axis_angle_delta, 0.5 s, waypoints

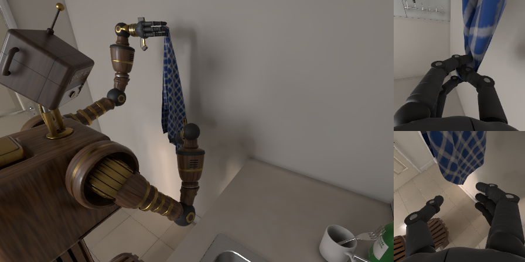R 519 -137 1062, 44 66 -62, 79 -60 -8, 64, tips 0 -42 145, 23 39 146, 0 40 147, -23 40 147. L 604 3 1600, 32 -95 1, 95 32 0, 0, tips 0 3 143, 23 13 140, 0 -11 149, -23 11 141. Camera -137 -731 1569, 72 53 -45, 59 -81 -2

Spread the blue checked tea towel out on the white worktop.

right position: 0.0 0.0 0.0; gripper: 6.4; thumb: 0.0 0.0 0.0; index: 0.0 0.0 0.0; middle: 0.0 0.0 0.0; ring: 0.0 0.0 0.0
left position: 0.1 0.1 -0.1; rotation: -0.08 0.96 0.27 6.8; thumb: 0.0 -2.1 -1.4; index: 0.0 0.0 0.0; middle: 0.0 2.2 -0.9; ring: 0.0 0.2 -0.1
